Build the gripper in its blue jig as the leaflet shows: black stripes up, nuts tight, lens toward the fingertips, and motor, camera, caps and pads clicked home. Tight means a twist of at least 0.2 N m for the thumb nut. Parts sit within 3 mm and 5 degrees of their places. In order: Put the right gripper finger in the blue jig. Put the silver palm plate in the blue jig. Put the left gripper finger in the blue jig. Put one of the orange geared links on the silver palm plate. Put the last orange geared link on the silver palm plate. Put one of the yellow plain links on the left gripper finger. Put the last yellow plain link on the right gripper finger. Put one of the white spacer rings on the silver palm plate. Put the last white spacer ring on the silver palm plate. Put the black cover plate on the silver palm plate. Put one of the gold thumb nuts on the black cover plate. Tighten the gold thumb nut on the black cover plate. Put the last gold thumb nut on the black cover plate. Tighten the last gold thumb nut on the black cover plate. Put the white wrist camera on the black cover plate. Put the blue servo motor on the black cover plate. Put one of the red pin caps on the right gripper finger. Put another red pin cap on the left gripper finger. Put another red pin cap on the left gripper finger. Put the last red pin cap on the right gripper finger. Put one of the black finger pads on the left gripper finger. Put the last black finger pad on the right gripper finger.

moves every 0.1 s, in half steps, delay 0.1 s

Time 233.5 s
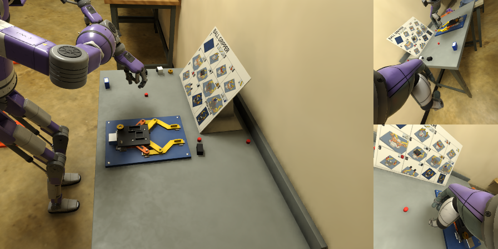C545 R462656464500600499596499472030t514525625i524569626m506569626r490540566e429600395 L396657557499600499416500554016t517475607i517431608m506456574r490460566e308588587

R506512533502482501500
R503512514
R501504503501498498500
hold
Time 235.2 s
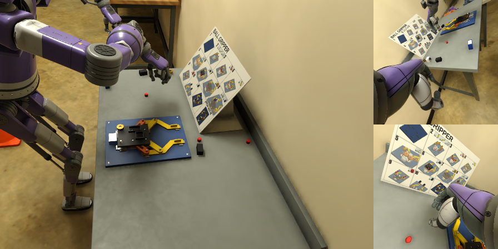C545 R484657472500600500598500483030t514525625i524569626m506569626r490540566e450600402 L418657560499600499417500555016t517475607i517431608m506456574r490460566e332588591

hold
hold
R499498502500498500500m500499500
R502494516500492500500t501496500i500505500m500504500
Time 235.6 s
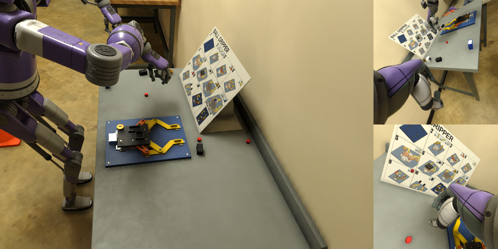C545 R484657472500600500599500483030t514525625i524569626m506569626r490540566e450600401 L419657560499600499417500556016t517475607i517431608m506456574r490460566e332588591

R506490533500482500500
R511498556500468500500
R515512575500456500500
R518524592500446500500t500499500e509504547
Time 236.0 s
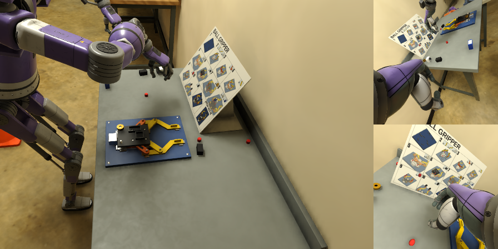C545 R486656479500600500600500497037t515521625i524573626m506573626r490540566e451599405 L419657560499600499417500556016t517475607i517431608m506456574r490460566e332588591

R521530601501440498500e509504554
R523530605501436498500e506506559
R523528602500436500500e502508564
R521526601502438501500e500508572
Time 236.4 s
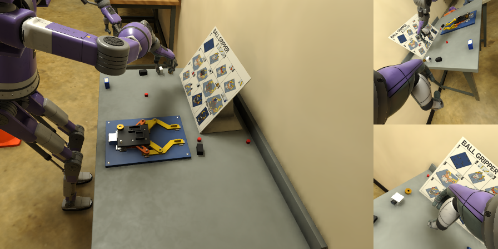C545 R490662501500600499592501540038t515520625i524574626m506573626r490540566e453601417 L419657561499600499417500556016t517475607i517431608m506456574r490460566e332588591

R519528600503440499500e495512583
R517526589503448499500e488514581
R517526572504458498500
R511528548502472497500
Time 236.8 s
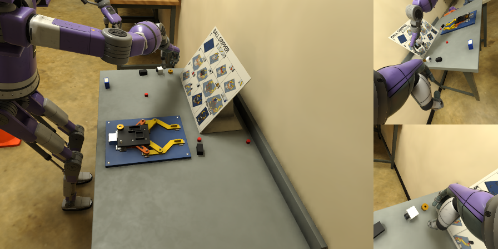C545 R494668521499600499566501575038t515520625i524574626m506573626r490540566e452603435 L419657561499600499417500555016t517475607i517431608m506456574r490460566e332587592

R507526526501486498500
R502516511
R501506503500498500500
hold
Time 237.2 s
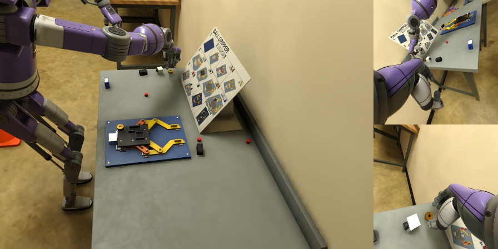C545 R496673529500600500555500584038t515520625i524574626m506573626r490540566e449607445 L419657561499600499417500556016t517475607i517431608m506456574r490460566e332588591

hold
hold
R500516500
R502530501
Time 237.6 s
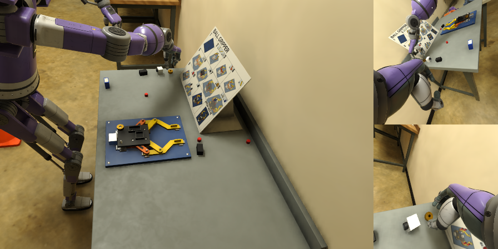C545 R496673529500600500555500584038t515520625i524574626m506573626r490540566e449607445 L419657561499600499417500555016t517475607i517431608m506456574r490460566e332588591

R502530501
R502526501
R502522501
R502516501
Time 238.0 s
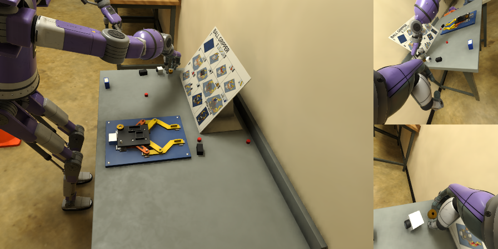C545 R496680529500600499555500584038t515520625i524574626m506573626r490540566e447610447 L419657561499600499417500556016t517475607i517431608m506456574r490460566e332588591

R502508501
R500504500
hold
hold
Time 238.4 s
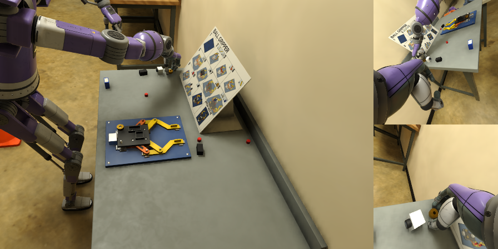C545 R496681529500600500555500584038t515520625i524574626m506573626r490540566e446611448 L419657561499600499417500556016t517475607i517431608m506456574r490460566e332588591

hold
Rt500506500i500494500m500494500
hold
Ri500494500m500494500
Rt500505500i500493500m500494500
Rt500504500i500494500m500494500
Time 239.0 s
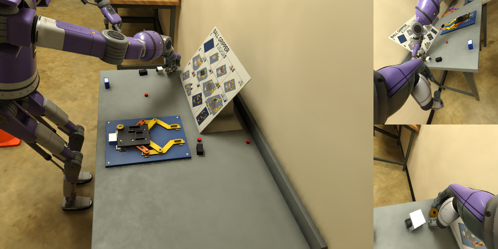C545 R496681529500600500555500584026t515526625i524567626m506567626r490540566e446612448 L419657560499600499417500556016t517475607i517431608m506456574r490460566e332588591

Rt500505500i500493500m500494500
Rt500500499i500498499
Rt500508498i499495498m500496498
Rt501516495i498492497m500494496r500500497
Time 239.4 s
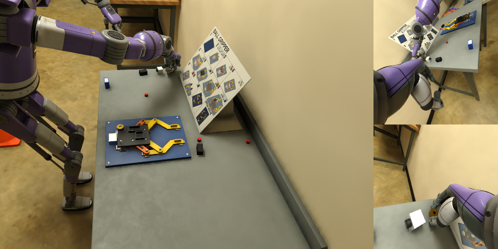C545 R496681529500600500555500584021t515527625i524563626m506562626r490540566e446612448 L419657561499600499417500556016t517475607i517431608m506456574r490460566e332588591

Rt502523493i498490497m499492495
Rt502521493r500500497
Rm499491497r500500497
Rt502519494i498489497
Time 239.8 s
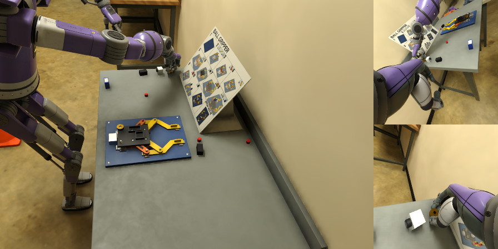C545 R496681529500600500555500584018t515530624i524562626m506562625r490540563e446612448 L419657560499600499417500556016t517475607i517431608m506456574r490460566e332588591

Ri498489496r500500497
hold
Rm500491496r500501497
hold
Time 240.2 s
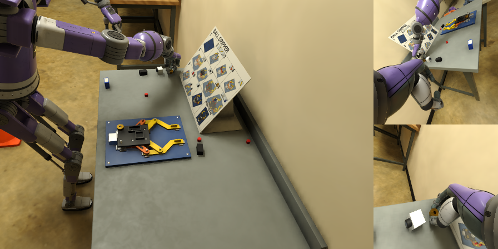C545 R496681529500600500555500584018t515530624i523562625m505562625r490540559e446612448 L419657561499600499417500556016t517475607i517431608m506456574r490460566e332588591

hold
R500498500r500501498
R497494501
R499486502
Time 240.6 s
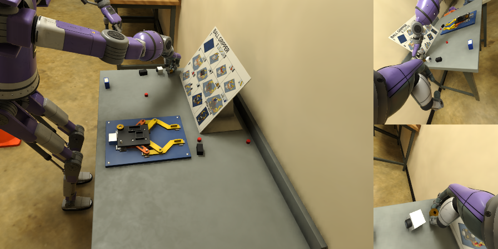C545 R496681529500600500555500584018t515530624i523562625m506562625r490542557e446612448 L419657561499600499417500556016t517475607i517431608m506456574r490460566e332588591

R500480500
R500476500
R500478500
R501486498502500501500
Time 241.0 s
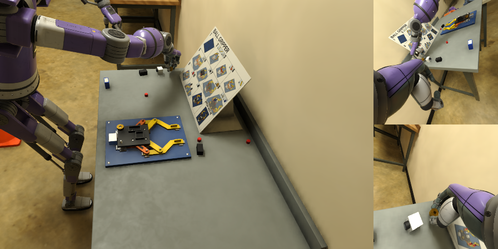C545 R496676529500600500555500584018t515530624i523562625m506562625r490542556e447609446 L419657560499600499417500556016t517475607i517431608m506456574r490460566e332588591

hold
hold
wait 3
R499500502
hold
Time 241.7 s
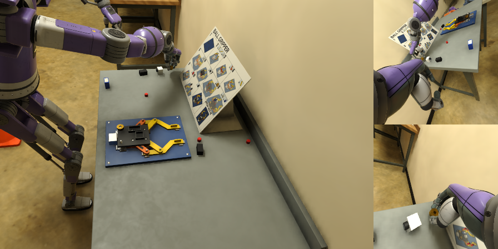C545 R496676529500600500555500584018t515530624i523562625m506562625r490542556e448609446 L419657561499600499417500556016t517475607i517431608m506456574r490460566e332588591

hold
hold
R496492485500490500500
R491486467500480500500e517488453
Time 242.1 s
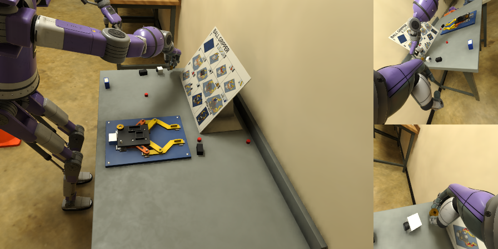C545 R495675528500600500552500585018t515530624i523562625m506562625r490542556e448609444 L419657561499600499417500556016t517475607i517431608m506456574r490460566e332588591

R486488445500470500500
R478494425500458500500
R471496411500448500500
R467496403499442502500
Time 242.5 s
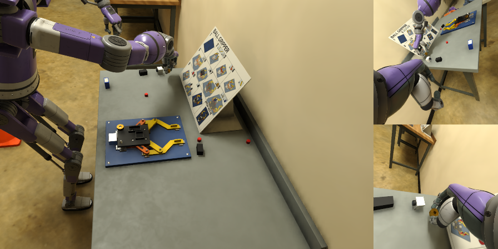C545 R492673516501600500530499595018t515530624i523562625m506562625r490542556e451608431 L419657560499600499417500556016t517475607i517431608m506456574r490460566e332588591

R466494397499440502500
R467494396501440503500
R469492399501440503500e489498437
R471492401499440502500
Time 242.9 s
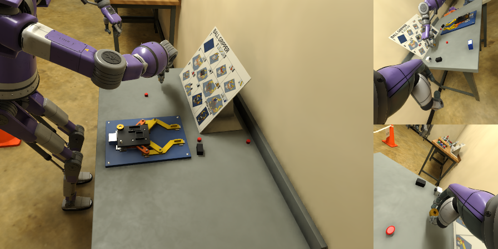C545 R485672493501600500485500599017t515530624i523562625m506562625r490542556e450610412 L419657560499600499417500556016t517475607i517431608m506456574r490460566e332588591

R471492401499440502500
R468496401499440502500
R467494403499442502500
R463494401499440502500e491486460
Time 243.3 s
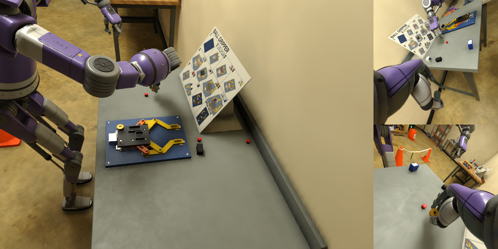C545 R478670469501600501439500579017t515530624i523562625m506562625r490542556e447609398 L419657561499600499417500556016t517475607i517431608m506456574r490460566e332587591

R465494402499440502500
R468492401499440502500
R470494398497440501500
R473496397497440501500
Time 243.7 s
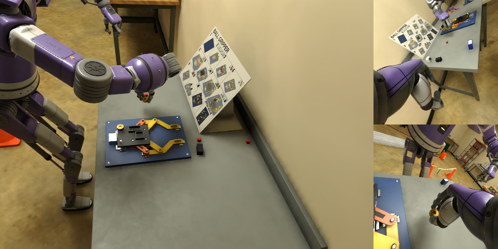C545 R471668447501600501411501545017t515530624i523562625m506562625r490542556e444606389 L419657561499600499417500556016t517475607i517431608m506456574r490460566e332587592

R474496398499440502500e486482464
R474494398497440501500e484478460
R472494399497440501500e477482458
R467494398497440501500e471484454
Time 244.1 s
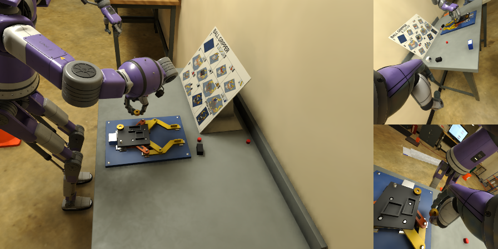C545 R465667425501600501400501501017t515530624i523562625m506562625r490542556e439602379 L419657561499600499417500556016t517475607i517431608m506456574r490460566e332588591

R467490398497440501500e466480450
R469490402499442502500e463480451
R472492416499448502500
R475498433497458501500
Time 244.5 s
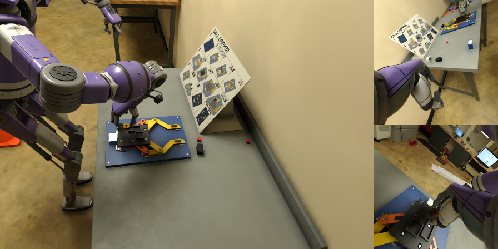C545 R459666407501600501407501464017t515530624i523562625m506562625r490542556e433599371 L419657560499600499417500556016t517475607i517431608m506456574r490460566e332587592

R485510451497470501500
R493520471497484501500
R499514487499494502500
hold
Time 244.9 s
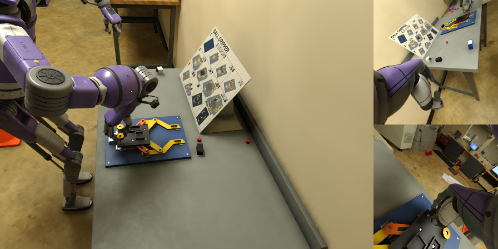C545 R457668397500600500415500447017t515530624i523562625m506562625r490542556e428598365 L419657560499600499417500555016t517475607i517431608m506456574r490460566e332587592

hold
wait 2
R501502498
R502506497
R501506498
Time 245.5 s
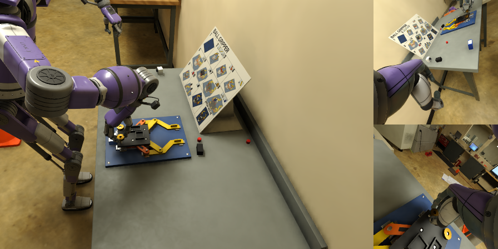C545 R457668397500600500415500447017t515530624i523562625m506562625r490542556e428598365 L419657560499600499417500556016t517475607i517431608m506456574r490460566e332587592

R501506498
R501506498
R500508500
R500510500
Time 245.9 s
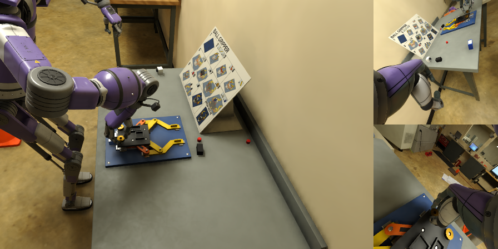C545 R457670397500600500415500447017t515530624i523562625m506562625r490542556e428599366 L419657561499600499417500556016t517475607i517431608m506456574r490460566e332587592

R502512501
R502508501
hold
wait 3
R502504501500516500500
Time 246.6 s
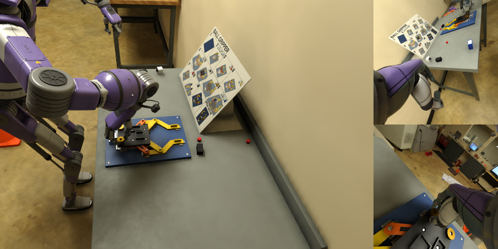C545 R457671397500600500415500447017t515530624i523562625m506562625r490542556e428599366 L419657561499600499417500556016t517475607i517431608m506456574r490460566e332587592

R502506501500534500500
R502506501500556500500
R503504499501578498500
R503504499501594498500e479494481
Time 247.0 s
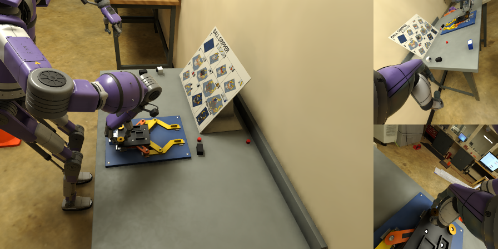C545 R457671397500600500405500470017t514530624i524562625m506562625r490542556e428600366 L419657561499600499417500556016t517475607i517431608m506456574r490460566e332587592

R503506499500604500500
R503506499500608500500
R503504499501612498500
R503504499501610498500
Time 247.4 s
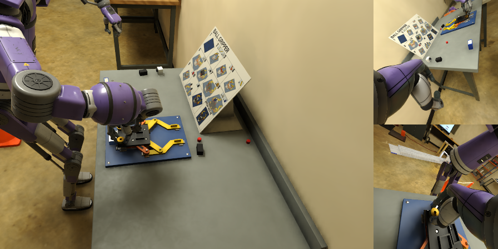C545 R457672397500600500409500543017t514530624i524562625m506562625r490542556e421598360 L419657561499600499417500556016t517475607i517431608m506456574r490460566e332587592

R503504499501610498500
R503504499501608498500
R504504498503608499500
R504504498503610499500
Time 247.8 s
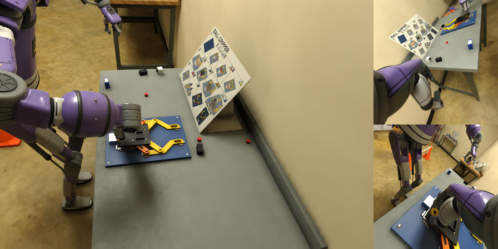C545 R457672397500600499469501595017t515530624i524562625m506562625r490542556e407593351 L419657561499600499417500556016t517475607i517431608m506456574r490460566e332587592

R501506498500606500500
R501504498500586500500
R501504498501564498500e467482492
R501504498501554498500
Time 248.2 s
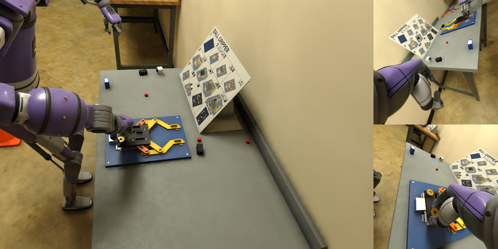C545 R457672397500600499541501591017t515530624i524562625m506561625r490542556e394585347 L419657561499600499417500555016t517475607i517431608m506456574r490460566e332587592

R501504498501550498500
R501504498500548500500
R501504498500546500500e491500499
R501506498500544500500
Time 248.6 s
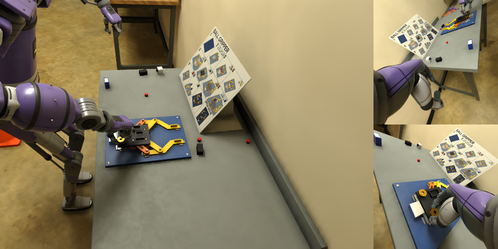C545 R457672397500600500573500569017t515530624i524562625m506561625r490542556e390581346 L419657561499600499417500555016t517475607i517431608m506456574r490460566e331588591

R501506498500544500500
R500504500500544500500
R500506500500554500500
R500506500500568500500
